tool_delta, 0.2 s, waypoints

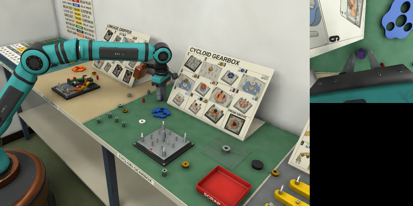R 30 620 1148, 0 100 0, -51 0 -86, 36. Base. Camera 1498, 0 50 87, 100 0 0

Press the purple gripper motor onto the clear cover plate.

R500500506500500500500 B500500500
